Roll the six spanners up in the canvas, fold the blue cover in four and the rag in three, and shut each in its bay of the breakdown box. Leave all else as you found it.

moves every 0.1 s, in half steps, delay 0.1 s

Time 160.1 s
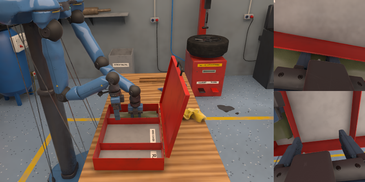C528 R466673507506600500502500400090e388640518 L490709538500600501400500502036e436620587

L497510500500500500493
hold
hold
L497510500501500502504
hold
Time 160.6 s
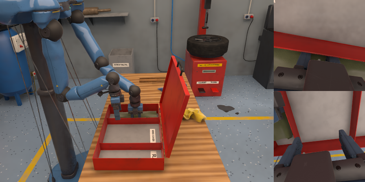C528 R466673507506600500502500400090e388640518 L490709538500600501400500503030e436620587

hold
L496510501500500500492
hold
hold
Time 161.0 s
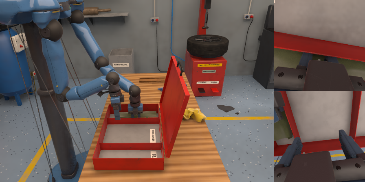C528 R466673507506600500502500400090e388640518 L490709538500600501400500503030e435621588

hold
hold
hold
L497510500501500502493
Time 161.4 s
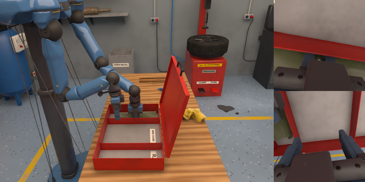C528 R466673507506600500502500400090e388640518 L490709538500600501400500503022e435621588

hold
L497510500500500500497
hold
L497510500501500502496
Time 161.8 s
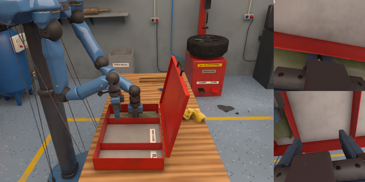C528 R466673507506600500502500400090e388640518 L490709538500600501400500503013e435621587

hold
hold
L497510500500498500497
L497510500500498500497
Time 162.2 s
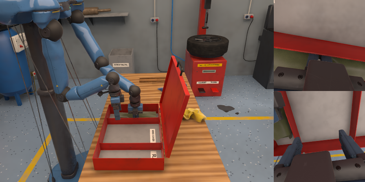C528 R465672507506600500502500400090e388640518 L490709538500600501400500503009e435620587

hold
L497510500501500502500
L497510500501500502497
hold
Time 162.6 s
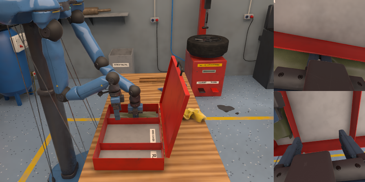C528 R466672507506600500502500400090e388640518 L490709538500600501400500503008e435620587

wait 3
R493504508504500499500 L497502502
R484508518510502497500 L497496502
R474510525515502496500 L498488504
R466510531518502496500 L498478507
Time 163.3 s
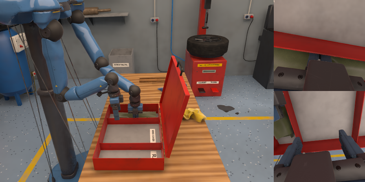C528 R464673509507600504501504400090e385640519 L489709538500600501400500503008e435621588

R460512536519504495500 L499472508
R455516540521504494500 L500472510
R455514540524504494500 L501472512
R458512538524504494500 L501472512
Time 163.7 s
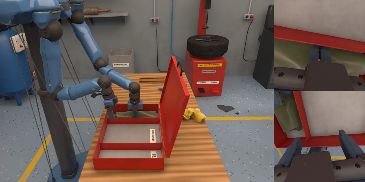C528 R455676517511598518499519402090e373639521 L489703539500600501400500502008e432624591

R462510532519502495500 L502476509
R465508527515502496500 L501482507
R473508524513502497500 L501486507
R482506519510502497500 L499490506
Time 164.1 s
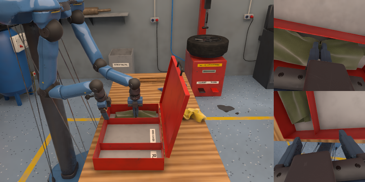C528 R446679525515593534498534406090e360635526 L490698542500600501400500502008e430626594

R491504512506500498500 L500494503
R498500504
hold
hold
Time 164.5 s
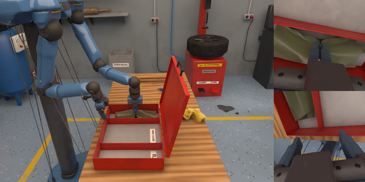C528 R444680527517591537498538407090e358634527 L490696542500600501400500502008e430626594

L500500500
hold
R500502500
hold
hold
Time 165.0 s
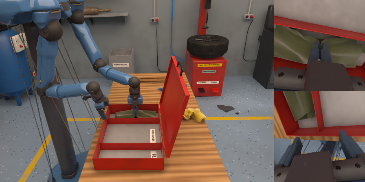C528 R444680527517591537498538407090e358634527 L490696542500600501400500502008e430626594

hold
L498510501
L498520501
L498528501
L500532503
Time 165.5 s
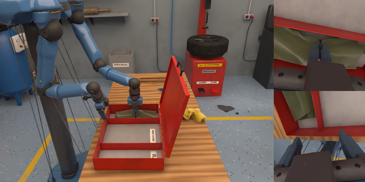C528 R444680527517591537498538407090e358634527 L490699543500600501400500502008e430626594

L500532503
L498530501
L498524501
L498518501500500500518
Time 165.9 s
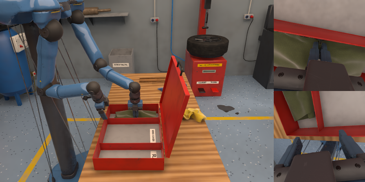C528 R444680527517591537498538407090e358634527 L489706543500600501400500502008e432625593

hold
hold
hold
hold
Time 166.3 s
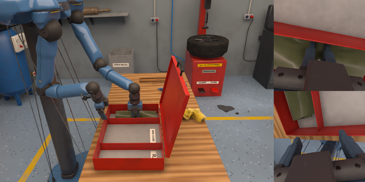C528 R444680527517591537498538407090e358634527 L489707543500600501400500503026e432625592

L502494499
L500488497500500500504
L497490490
L498496481
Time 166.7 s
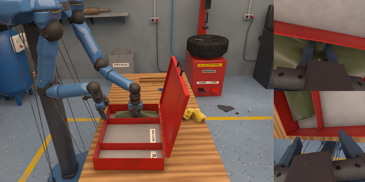C528 R444680527516591537498538407090e358634527 L490707543499600501400499502029e432625592

L500498477
L501498479
L500498487
L499500498499500498505
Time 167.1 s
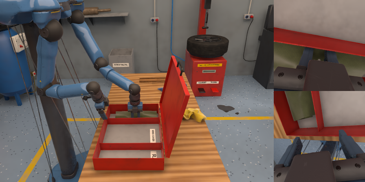C528 R444680527517591537498538407090e358634527 L489706538499600501400499502029e434622589

L498500501
L498500501500500500500
hold
hold
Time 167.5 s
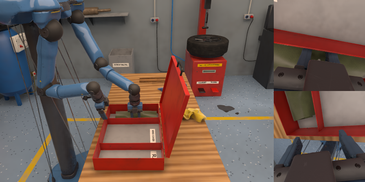C528 R444680527517591537498538407090e358634527 L489707538500600501400500502034e434622589

hold
hold
L500498500
R498498501 L500498500500500500503
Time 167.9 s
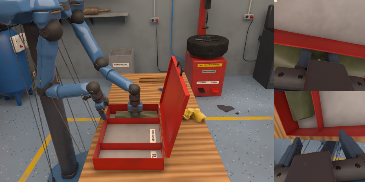C528 R444680527516591537498538407090e358634527 L489707538500600501400500502034e434622589

Re503514498 L500498500500500500503e497516502
R500498500e506526498 L500498500500500500503e493530508
Re506532498 L500500500500500500494e493538508
Re508534497 Le495538506
